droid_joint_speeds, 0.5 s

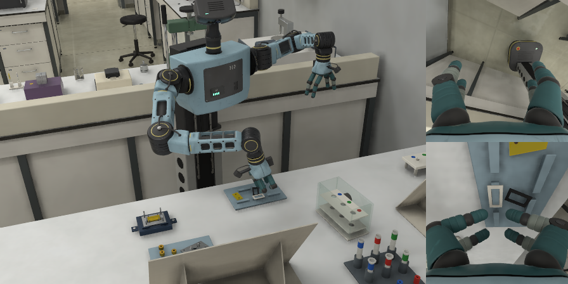R joints 63 40 -70 95 -105 79 69, 509 -121 40, 8 24 -97, -95 32 0, 23, tips 19 -20 109, 19 20 109, -19 20 109, -19 -20 109. L joints 97 110 -77 134 -77 106 -64, 279 403 211, 0 0 -100, 0 -100 0, 112, tips 19 66 131, 19 -66 131, -19 -66 131, -19 66 131. Torso joints 755. Base. Camera 1520 -1048 988, -72 50 -48, 59 81 -4

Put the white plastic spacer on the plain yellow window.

[-0.07, -0.03, -0.03, -0.07, -0.05, -0.10, -0.04, 0.85, 0.000, 0.003, -0.002, 0.000, -0.006, -0.003, 0.000, -0.005, -0.002, 0.000, 0.006, -0.003, 0.00, 0.00, 0.00, 0.00, 0.00, 0.00, 0.00, 0.00, 0.000, 0.000, 0.000, 0.000, 0.000, 0.000, 0.000, 0.000, 0.000, 0.000, 0.000, 0.000, 0.000, 0.000, 0.000, 0.000]
